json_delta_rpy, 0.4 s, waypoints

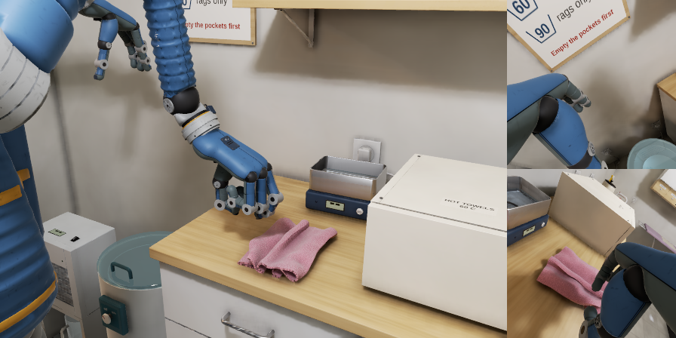R 534 -361 88, -1 -3 -100, 8 -100 3, 21, tips 29 42 176, 31 108 179, 11 70 120, -18 65 107. L 705 192 373, 0 0 -100, -100 0 0, 154, tips 26 17 196, 37 -167 198, 7 -168 200, -22 -169 194. Camera -318 -928 600, 79 50 -36, 53 -85 -1

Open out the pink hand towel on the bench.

{"right": {"position": {"x": 30.2, "y": -21.9, "z": -64.6}, "rotation": {"roll": -1.1, "pitch": -1.2, "yaw": -4.9}, "thumb": {"thumb_x": 0.1, "thumb_y": 0.1, "thumb_z": 0.0}, "index": {"index_x": 0.0, "index_y": 0.1, "index_z": 0.0}, "middle": {"middle_x": 0.0, "middle_y": 0.0, "middle_z": 0.1}, "ring": {"ring_x": 0.0, "ring_y": 0.0, "ring_z": 0.1}}, "left": {"position": {"x": -0.1, "y": 0.0, "z": -0.2}, "rotation": {"roll": 0.1, "pitch": 0.1, "yaw": 0.0}}}
